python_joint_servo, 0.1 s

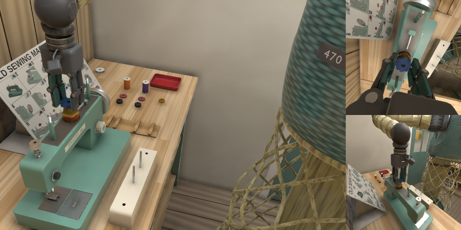R joints 101 79 59 124 80 72 -4, 543 -427 256, 0 0 -100, -77 64 0, 38. Torso joints 847. Base. Camera 634 266 694, -41 -70 -58, -89 45 9
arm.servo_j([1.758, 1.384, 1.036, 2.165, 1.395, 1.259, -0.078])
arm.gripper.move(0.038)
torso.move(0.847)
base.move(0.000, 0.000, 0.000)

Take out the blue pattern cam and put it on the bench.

arm.servo_j([1.765, 1.387, 1.038, 2.166, 1.402, 1.268, -0.081])
arm.gripper.move(0.032)
